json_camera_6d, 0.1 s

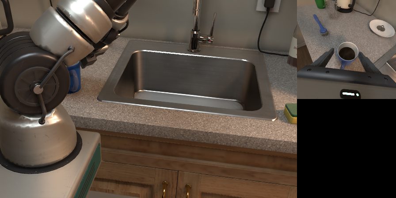R -249 -94 1178, -50 32 81, 75 -30 58, 103. Camera 766, 3 -86 -50
{"arm": {"position": [-0.249, -0.094, 1.178], "rotation": [-0.429, -0.899, 0.088, 0.755, -0.303, 0.582], "gripper": 0.103}}

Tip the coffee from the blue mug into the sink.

{"arm": {"position": [-0.258, -0.075, 1.200], "rotation": [-0.431, -0.898, 0.091, 0.756, -0.305, 0.579], "gripper": 0.103}}
